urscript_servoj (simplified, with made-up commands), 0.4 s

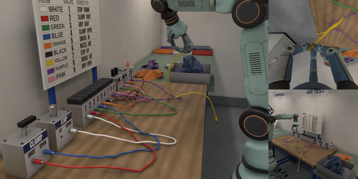R joints 26 -8 85 -26 100 14, 271 -240 294, -37 -41 -84, 74 -67 0, 5, tips 0 -18 145, 5 5 145, -5 4 145. Torso joints 73. Base. Camera 173 887 461, 28 -91 -30, -96 -29 -1
servoj([0.4495, -0.1373, 1.4871, -0.4621, 1.7396, 0.2431])
rq_move(246)
set_thumb([0.000, -0.018, 0.145])
set_index([0.005, 0.005, 0.145])
set_middle([-0.005, 0.004, 0.145])
set_torso([0.073])
set_base([0.000, 0.000, 0.0000])

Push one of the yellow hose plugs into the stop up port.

servoj([0.4277, -0.1051, 1.4230, -0.4687, 1.7683, 0.2327])
rq_move(234)
set_thumb([0.000, 0.000, 0.136])
set_index([-0.018, -0.010, 0.125])
set_middle([0.018, -0.010, 0.126])
set_base([0.000, 0.000, -0.0001])
